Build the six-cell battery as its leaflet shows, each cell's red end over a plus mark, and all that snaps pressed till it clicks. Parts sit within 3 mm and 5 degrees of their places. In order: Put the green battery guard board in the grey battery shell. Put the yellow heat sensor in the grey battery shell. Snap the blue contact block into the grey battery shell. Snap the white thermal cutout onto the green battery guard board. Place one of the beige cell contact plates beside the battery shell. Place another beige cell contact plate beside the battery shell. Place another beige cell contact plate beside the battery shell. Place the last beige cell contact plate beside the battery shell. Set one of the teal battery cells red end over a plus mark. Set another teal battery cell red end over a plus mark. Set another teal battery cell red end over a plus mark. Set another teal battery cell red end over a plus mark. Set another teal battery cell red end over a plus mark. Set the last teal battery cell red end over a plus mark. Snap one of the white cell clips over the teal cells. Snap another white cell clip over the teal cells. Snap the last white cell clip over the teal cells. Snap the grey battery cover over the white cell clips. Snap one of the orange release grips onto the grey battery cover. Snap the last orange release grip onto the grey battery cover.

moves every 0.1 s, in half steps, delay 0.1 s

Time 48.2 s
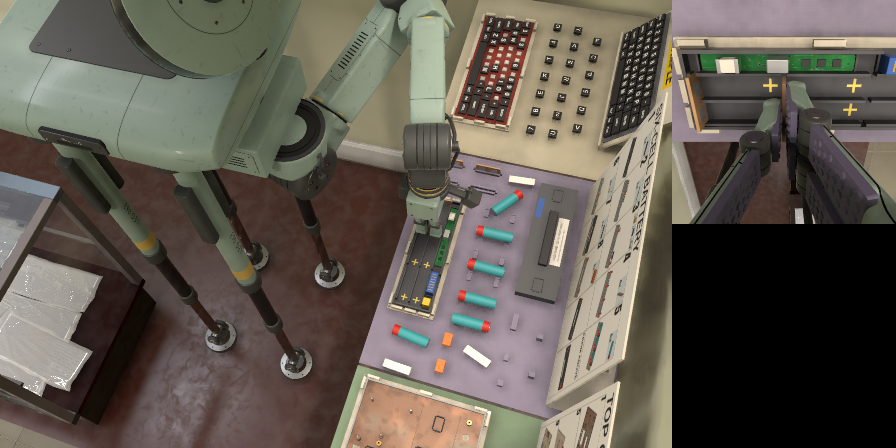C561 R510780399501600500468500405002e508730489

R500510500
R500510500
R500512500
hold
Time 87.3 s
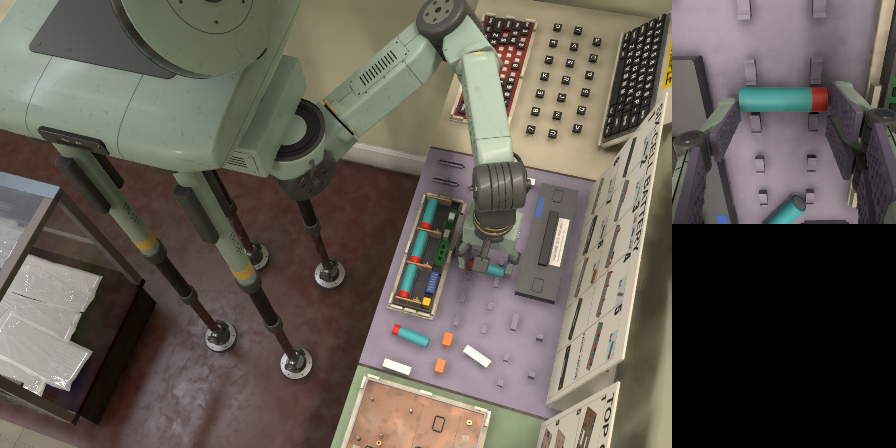C561 R534784383500600500406500535064e523734472

R500498500500500500493
R500482500500500500504
R500464500500498500500
R495458504502490499500
R493460510502478499500
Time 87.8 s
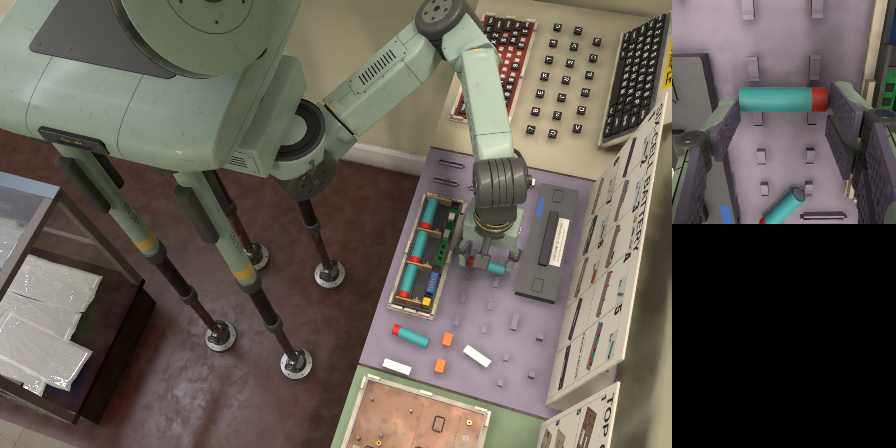C561 R534780383500600499406500534064e523732472

R488474517500460500500e491498513
R481492526500440500500e487504526
R472502535500430500500e475496536
R464500543500424500500e471500542
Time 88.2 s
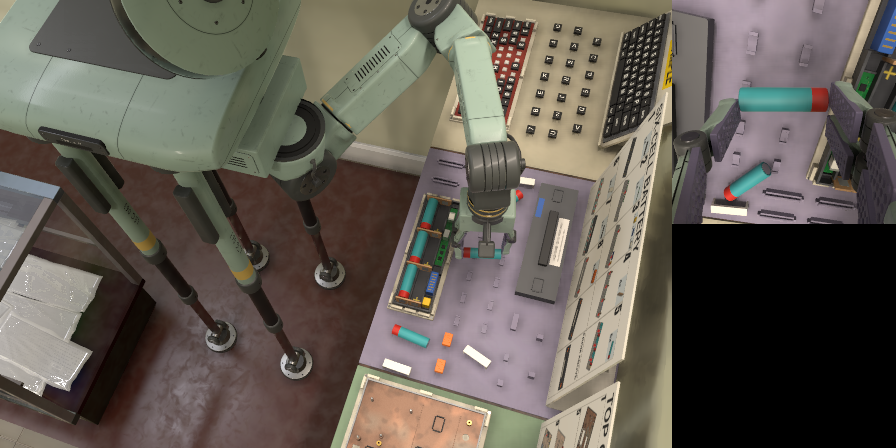C561 R530775388501600500400501498064e518729477

R461500549501422502500e461494549
R458500552501420502500e462504552
R460500551501420502500e456500549
R462500548501420502500e456500544
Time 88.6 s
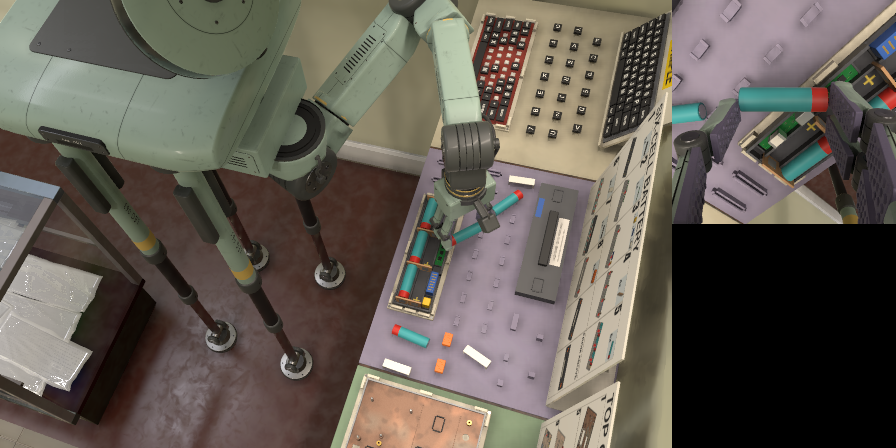C561 R521775398501600500418500442064e509730488

R469500538501426502500e464500536
R476500529500432500500e462490528
R483502521501450502500e469488519
R490502511501470502500e489502509
